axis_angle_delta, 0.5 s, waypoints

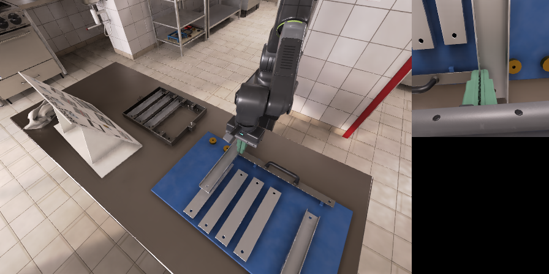R 545 98 969, 0 1 -100, -3 -100 -1, 1. Base. Camera 923 223 1510, -51 -37 -78, -57 82 -2

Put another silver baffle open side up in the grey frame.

position: -6.3 -19.5 0.2; rotation: -0.42 -0.29 0.86 1.2; gripper: 0.0
base: 0.0 0.0 0.0
